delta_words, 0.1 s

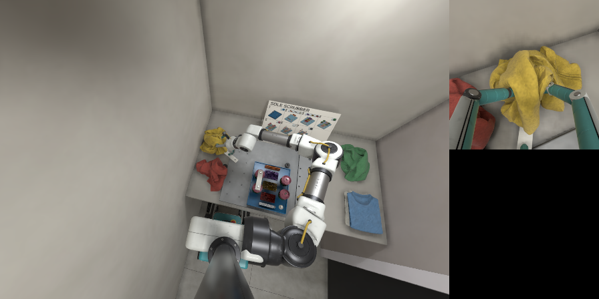R -45 1038 500, -53 76 37, 81 32 49, 71, tips 0 -4 198, 9 10 200, -93 54 193. Base. Camera 1914, 0 92 40, 100 0 0

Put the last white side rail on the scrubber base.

R left 1 down 3 tipaway 2 tipleft 4 close 15t500507497i491490496m495497500 B500500500
